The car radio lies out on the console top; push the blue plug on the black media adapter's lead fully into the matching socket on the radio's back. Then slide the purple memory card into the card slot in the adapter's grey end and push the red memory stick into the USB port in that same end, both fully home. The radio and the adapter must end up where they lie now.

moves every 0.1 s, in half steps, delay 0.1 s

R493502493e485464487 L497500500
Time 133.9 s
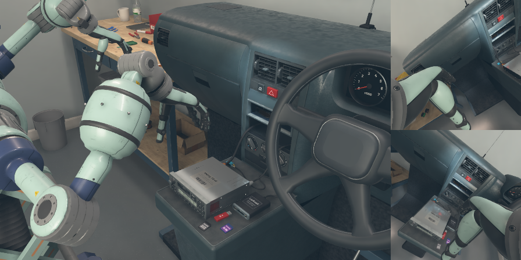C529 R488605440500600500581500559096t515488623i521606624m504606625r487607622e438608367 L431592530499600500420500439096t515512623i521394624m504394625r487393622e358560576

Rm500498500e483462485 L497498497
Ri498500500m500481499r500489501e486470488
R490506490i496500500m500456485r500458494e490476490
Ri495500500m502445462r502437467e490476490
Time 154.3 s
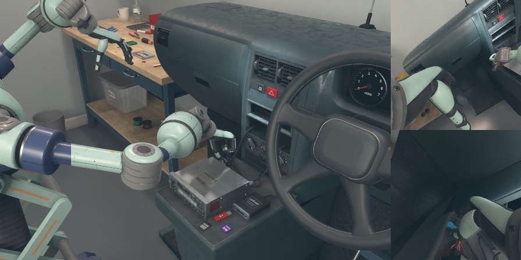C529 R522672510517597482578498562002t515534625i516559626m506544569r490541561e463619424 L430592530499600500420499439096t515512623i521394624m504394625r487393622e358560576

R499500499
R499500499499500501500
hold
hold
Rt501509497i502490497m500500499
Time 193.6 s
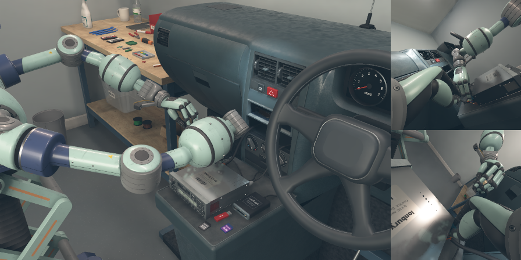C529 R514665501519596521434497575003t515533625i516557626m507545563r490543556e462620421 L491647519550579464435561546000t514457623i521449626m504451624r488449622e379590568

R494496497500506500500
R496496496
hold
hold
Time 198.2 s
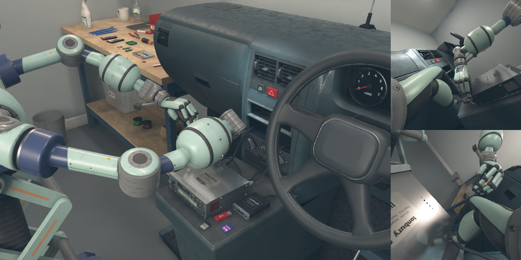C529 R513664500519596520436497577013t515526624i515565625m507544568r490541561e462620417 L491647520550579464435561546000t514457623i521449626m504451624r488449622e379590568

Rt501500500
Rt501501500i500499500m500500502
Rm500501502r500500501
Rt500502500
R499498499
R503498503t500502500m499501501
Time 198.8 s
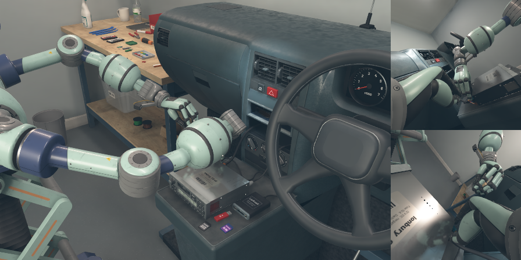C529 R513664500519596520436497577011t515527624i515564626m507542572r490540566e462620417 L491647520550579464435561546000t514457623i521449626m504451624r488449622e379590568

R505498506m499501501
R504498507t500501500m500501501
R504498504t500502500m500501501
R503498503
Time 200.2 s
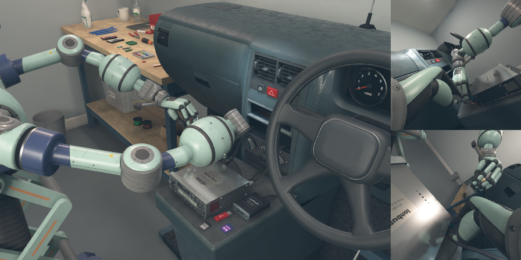C529 R516665502519596520436496577009t515530624i515564626m506544574r490540566e462620422 L491647520550579464435561546000t514457623i521449626m504451624r488449622e379590568

hold
R496498498
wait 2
Rt499502500i500496500
Rt500503500i501495500
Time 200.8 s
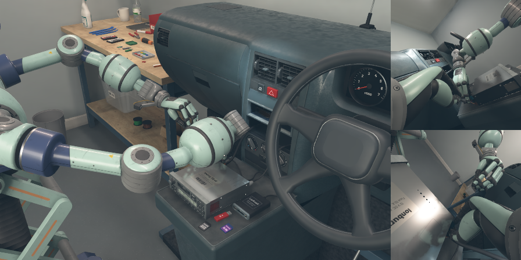C529 R516666502519596520436496577008t515530624i515563626m506544574r490540566e462620422 L491647520550579464435561546000t514457623i521449626m504451624r488449622e379590568

Rt500503500i501494500
Rt500503500i501494500
Rt500503500i500495500
Rt500503501i500494500
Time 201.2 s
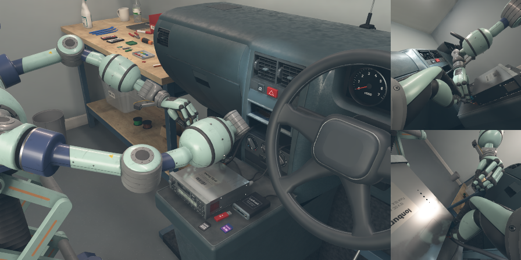C529 R516666502519596520436496577001t515534624i516557626m506544574r490540566e462620422 L491647520550579464435561546000t514457623i521449626m504451624r488449622e379590568

Rt500503500i500499499
Rt500501499i501496498
Rt500506498i501492497m500500498r500500498
Rm500500497r500500497
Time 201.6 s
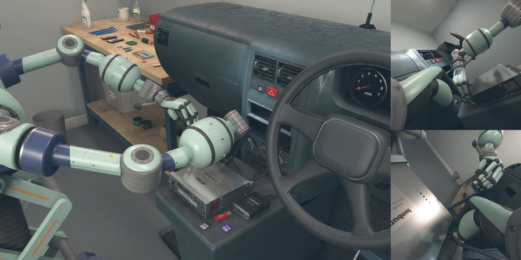C529 R516666502519596520436497577000t515535624i516555625m506544574r490540566e462620422 L491647520550579464435561546000t514457623i521449626m504451624r488449622e379590568

Rm500500497
Rt501505498m500500497r500500497
Rm500500497r500500497
Rm500500497
Rm500500497r500501497
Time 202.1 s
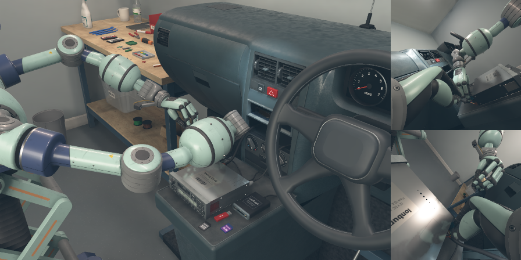C529 R516666502519596520436496577000t515535624i516554626m506544569r490540561e462620422 L491647520550579464435561546000t514457623i521449626m504451624r488449622e379590568

R494496497
R494494497
R494492497
Ri501494498m500500499r500501499
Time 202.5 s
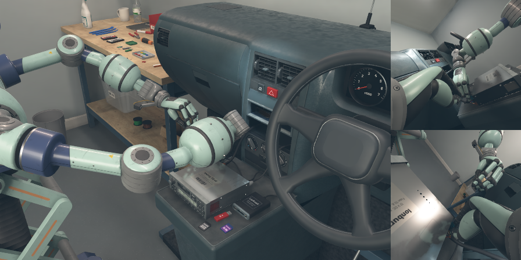C529 R516665502519596520436496577000t515535624i516554626m506544567r490541559e462620422 L491647520550579464435561546000t514457623i521449626m504451624r488449622e379590568

R493494498
R493494498
hold
hold
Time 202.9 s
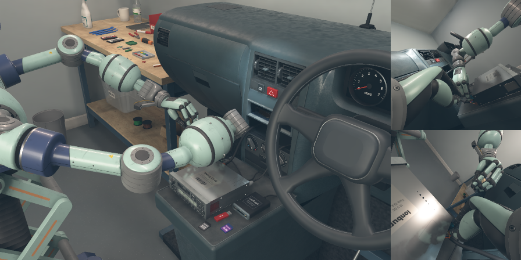C529 R516665502519596520436497577000t515535624i516554626m506544566r490542558e462620421 L491647520550579464435561546000t514457623i521449626m504451624r488449622e379590568

R496496498
hold
hold
L492504480
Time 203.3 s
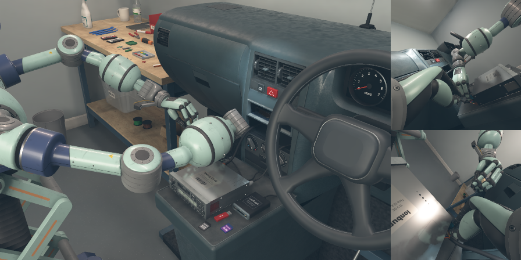C529 R516665502519596520436496577000t515535624i516554626m506544566r490542558e462620422 L491647520550579464435561546000t514457623i521449626m504451624r488449622e379590568

L490508457e514534489
L488510437e516542488
L488512426e517550484
L485514418e518556481
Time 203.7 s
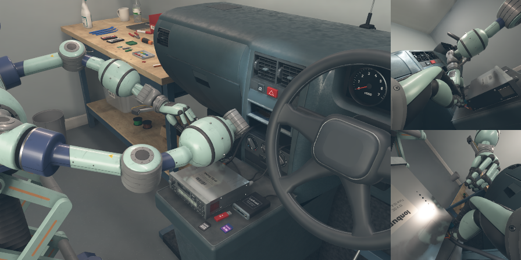C529 R516665502519596520436496577000t515535624i516554626m506544566r490542558e462620422 L490649507549579464435561546000t514457623i521449626m504451624r488449622e380598568

L485516418
L486514415
L485516418
L488520429
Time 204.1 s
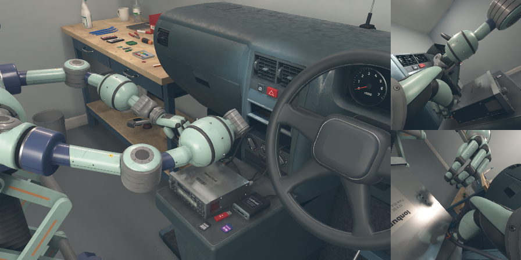C529 R516665502519596520436496577000t515535624i516554626m506544566r490542558e462620422 L489652492549579464435561545000t514457623i521449626m504451624r488449622e381611566

L492528442501500499500
L496528457
L497526473
L495514486
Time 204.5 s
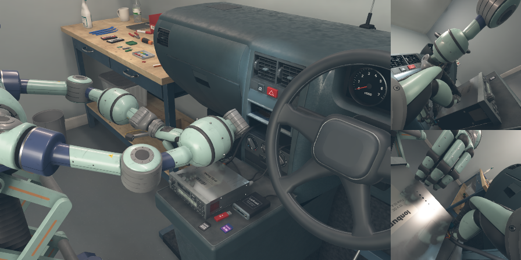C529 R516665502519596520436496577000t515535624i516554626m506544566r490542558e462620422 L489658482550579465435561546000t514457623i521449626m504451624r488449622e383625558

L492504491
hold
hold
hold
L490502495
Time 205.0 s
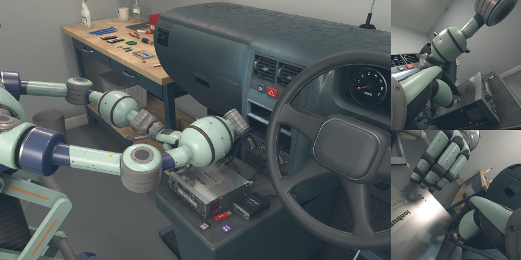C529 R516665502519596520436496577000t515535624i516554626m506544566r490542558e462620422 L490658481550579465435561546000t514457623i521449626m504451624r488449622e384626557

L490506495
L492510494
L492510494
L492510494
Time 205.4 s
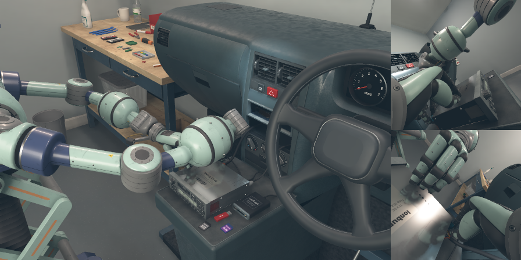C529 R516665502519596520436496577000t515535624i516554626m506544566r490542558e462620422 L489660481550579465435561546000t514457623i521449626m504451624r488449622e383627557

L492510494
L492512494
hold
hold
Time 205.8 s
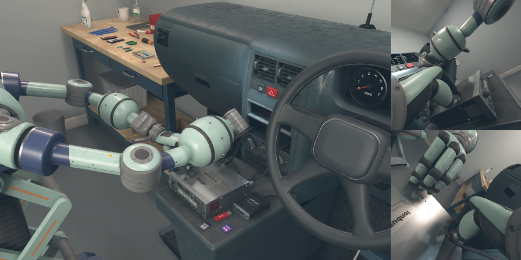C529 R515665502519596520436497577000t515535624i516554626m506544566r490542558e462620422 L489660481550579464436562546000t514455622i521448626m504450625r488449622e383627557

hold
R496498496 L492514494
R493498496 L492516494
R492498494 L493518493
R492498494t501508498m500500499
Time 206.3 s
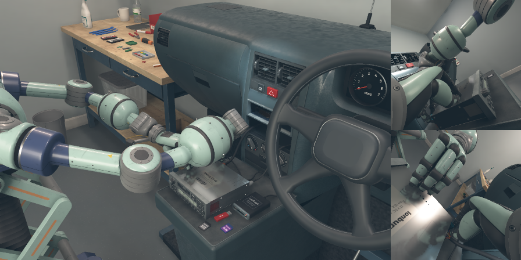C529 R515665502520596520436497577000t515534624i516553625m506544566r490542558e462620421 L489661481551579464436562546000t514454622i521447626m504449625r488449622e383628557

R492498494t501510498i501493498 L493518493
R490498493t502511497i501492497m500501498r500501499
Rt503512496i502490496m500501498 L492518494
Rt503513495i502488495r500501498 L492520494
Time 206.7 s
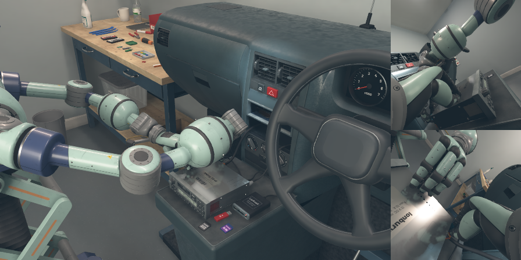C529 R515664502520596521436497577000t514535624i516554626m506545564r490543557e462620420 L489661481551578464436562546000t514452621i521447626m504449625r488449622e383628557

Rt503514495i502487495m500500499
L493518493
L493518493
R493500496t504514496 L493520493
R494500497
R496500498
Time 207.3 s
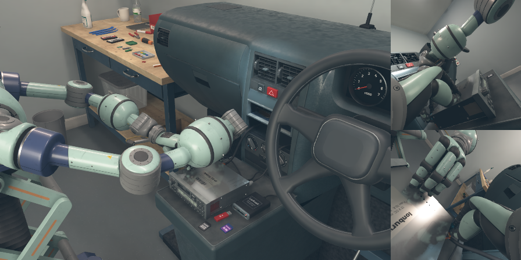C529 R515664502520596521436497577000t514535624i516553625m506545563r490543556e462620420 L489661481551578464436562545000t514452621i521446627m504449625r488449622e383629557

R497500500
hold
hold
L493522493
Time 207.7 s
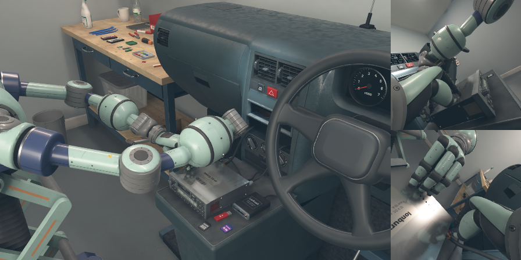C529 R515664502520596520436497577000t515535624i516553625m506545563r490543556e462620421 L489661481551578464436562545000t514452621i521446627m504449625r488449622e383629557

hold
Lt502501501i499511496m501504499r500504500
hold
Rt502511497i501491497
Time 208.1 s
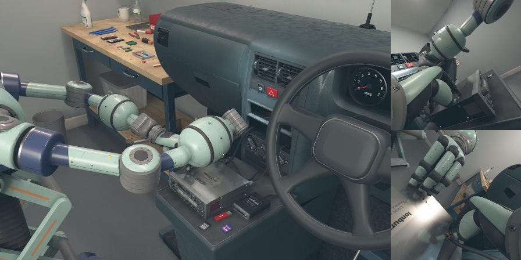C529 R515664502520596520436497577000t515535624i516553625m506545563r490543556e462620421 L489661481551578464436562545000t514451621i522447626m504448626r488452622e383629557

Rt501504499i501497499
Rt500499500i500501500
hold
Ri500501500
Rt501500500i500501500
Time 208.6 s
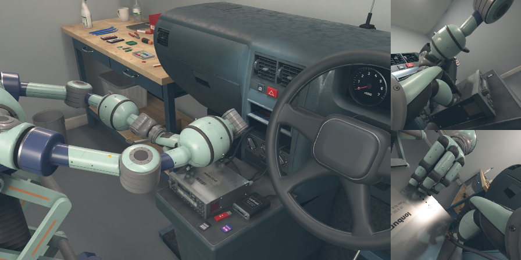C529 R515664502519596520436497577002t515533625i516554626m506545563r490543556e462620421 L489661481551578464436562545000t514452621i522447626m504448626r488453622e383629557

Rt500498500i499503500
Rt501494499i499510499m500499503r500499503
Rt501493500i499509500m500498504r500497506
R500500497t500496500m500497505r500497506
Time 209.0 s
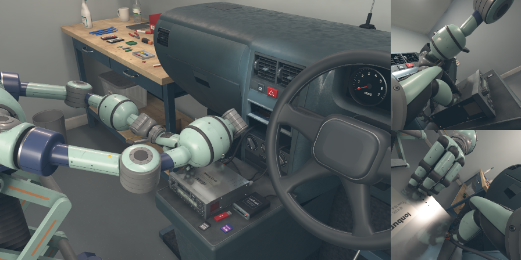C529 R515664502519596520436497577010t515528624i516562625m506544566r490542558e462620421 L489661481551578464436562545000t514452621i522447626m504448626r488453622e383629557

Rt499500500m500500506r500498506
Rt500503500r500500505
Rm500501504
Rr500500502
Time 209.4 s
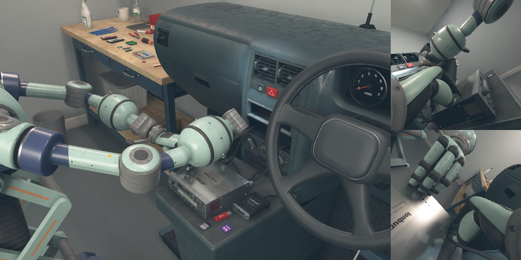C529 R515664502519596520436497577010t515529624i515564626m506543572r490541566e462620421 L489661481551578464436562545000t514452621i522447626m504448626r488453622e383629557

Rm500500502
Rm500500502
hold
R500502497
hold
R499502499
hold
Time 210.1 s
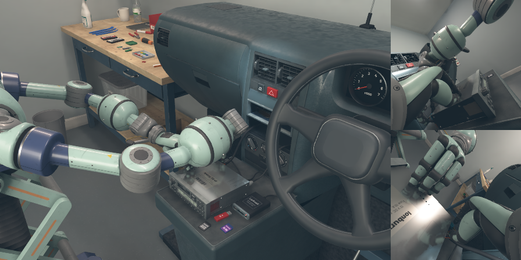C529 R515665502519596520436497577010t515529624i515564626m507543574r490540566e462620421 L489661481551578464436562545000t514452621i522447626m504448626r488453622e383629557

hold
R501484499t500498500i500502500 L490504498
R504466499500504500500t500495500i500505500 L484484507
R502456493496520507500t500493500i500507500 L471464527i498507497m500503498r500496500
R495456483492536515500 L455448545t501496499i499506498
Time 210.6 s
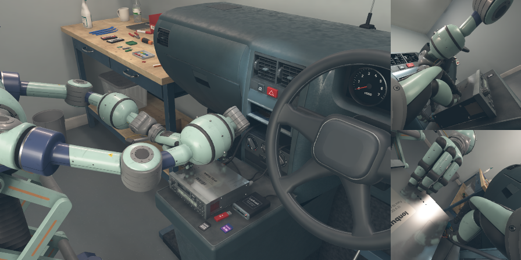C529 R516660502519596519439496579014t515526624i515567625m507543574r490540566e463617421 L488659484550579465435561546000t515456623i522449626m504451625r488453622e381626562

R492460471489548521500 L442448561500500500500
R493470466488554522500e502480487 L436454566
R493476463488558522500 L436456569i499507497m500502499
R494478462491560520500 L434458570
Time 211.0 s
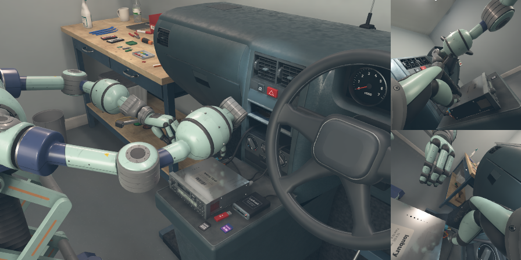C529 R515653495508600505473497596020t515522624i515572626m507543574r490540566e462613411 L477648499551579465435561545000t514455623i522448626m504450625r488449622e370620579

R496484460497562514500 L434458570
R496490457498564507500 L434458567
R496496455498564504500 L437462562
R497498456500564503500 L445468552
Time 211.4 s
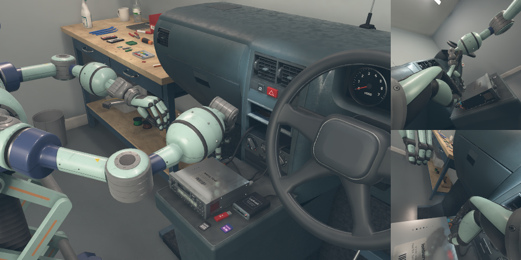C529 R514650486500600500521500598020t515522624i515572626m507543574r490540566e458611397 L463638515551579465435561545000t514455623i522448626m504450625r488449622e355607593

R498500458501564501500 L458476537499502501500
R498498458500564500500 L471484522
R499500455500564500500e492490483 L484492507
R499498455500564500500
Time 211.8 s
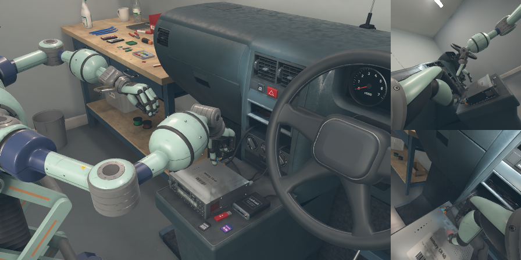C529 R515650477500600500565500576020t515522624i515572626m507543574r490540566e453608387 L456633525550579464435562545000t514455623i522448626m504450625r488449622e348597597

R498498458500564500500
R498500458500566500500 L495502491
R498500458500564500500
R500498456499564501500
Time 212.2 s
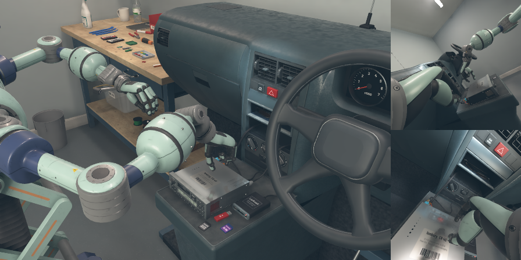C529 R515651467500600500593500536020t515522624i515572626m507543574r490540566e451607383 L456633525550579464435561545000t514455623i522448626m504450625r488449622e348596597

R499500452499564501500
R497500448500564500500
R499502438500564500500
R499502429499562501500
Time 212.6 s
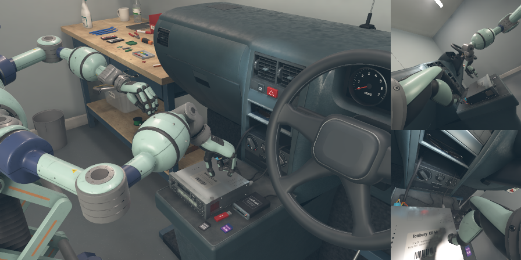C529 R515651457500600501599500488020t515522624i515572626m507543574r490540566e450608383 L456633525550579464435561545000t514455623i522448626m504450625r488449622e348596597

R499504424499558501500
R498506422500554500500e504498504
R498506422500552500500
R499504424499552501500
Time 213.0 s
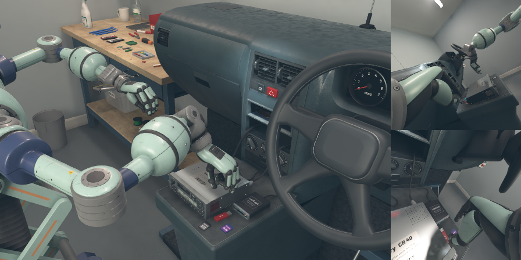C529 R515652440500600501584500446020t515522624i515572626m507543574r490540566e448607380 L456633525550579464435561545000t514455623i522448626m504450625r488449622e348596597

R499516432499548501500
R497528445500540500500
R497540467500524500500
R495546489
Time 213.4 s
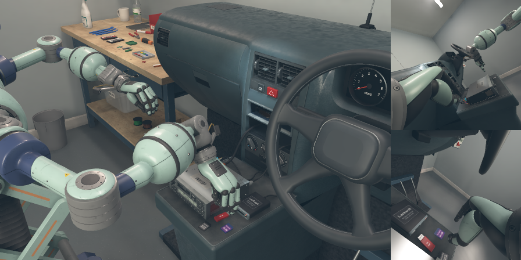C529 R515657427500600501562501422020t515522624i515572626m507543574r490540566e447608378 L456633525550579464435561545000t514455623i522448626m504450625r488449622e348596597

R494542500
R496532501
R496518501500500500500
hold
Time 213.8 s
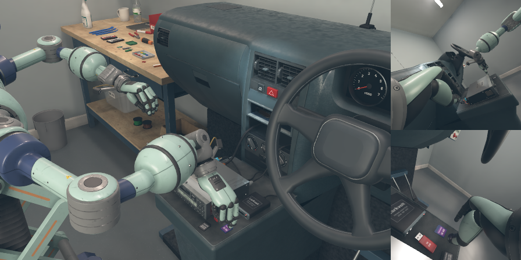C529 R515665426500600501561501421020t515522624i515572626m507543574r490540566e447610378 L456633525550579464435561545000t514455623i522448626m504450625r488449622e348596597

hold
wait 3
R497496497 L496502490
hold
R496496498
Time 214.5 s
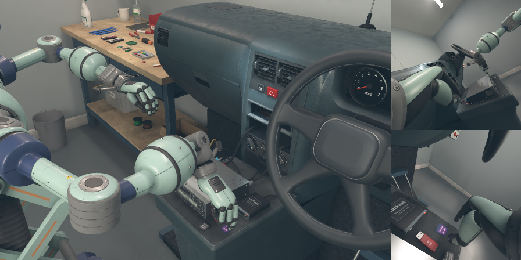C529 R515665426500600501561501421020t515522624i515572626m507543574r490540566e447610378 L456633525550579464435561545000t514455623i522448626m504450625r488449622e348596597

hold
hold
R501508504t500502500i500498500
R505516509t500505499i500496499m500500499
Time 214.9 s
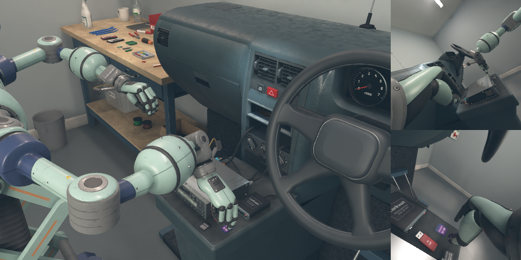C529 R515666427500600501561501421020t515522624i515571626m507543574r490540566e447610379 L456633525550579464435561545000t514455623i522448626m504450625r488449622e348596597

R505520509t500501500i500499500m499500500
R504520510500502500500
R500518506
R500514500i499500500
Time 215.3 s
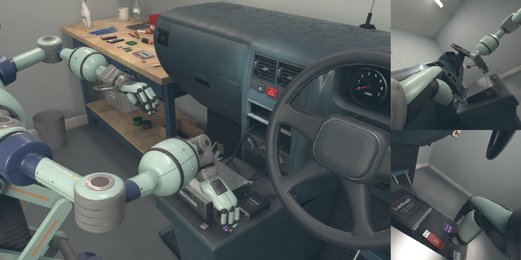C529 R516670429499600501560501420018t515524624i516570626m506543574r490540566e449612381 L456634525550579464435561545000t514455623i522448626m504450625r488449622e348597597

R499508499
hold
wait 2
R499500499
R497504497
